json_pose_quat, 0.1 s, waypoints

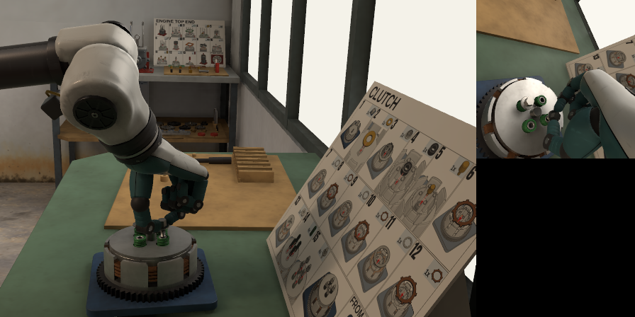R 475 -620 884, 3 -3 -100, 88 47 1, 5, tips 17 32 107, 19 59 107, 6 45 63, -10 43 57, -22 41 51. Base. Camera 248 -1247 1175, 44 85 -28, 89 -45 4
{"arm": {"position": [0.475, -0.620, 0.884], "rotation": [0.023, 0.514, 0.858, -0.007], "gripper": 0.005, "thumb": [0.017, 0.032, 0.107], "index": [0.019, 0.059, 0.107], "middle": [0.006, 0.045, 0.063], "ring": [-0.010, 0.043, 0.057], "little": [-0.022, 0.041, 0.051]}, "base": [0.000, 0.000, 0.000]}

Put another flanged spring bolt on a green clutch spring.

{"arm": {"position": [0.474, -0.619, 0.885], "gripper": 0.001, "thumb": [0.017, 0.037, 0.104], "index": [0.019, 0.054, 0.105], "ring": [-0.010, 0.043, 0.056]}}
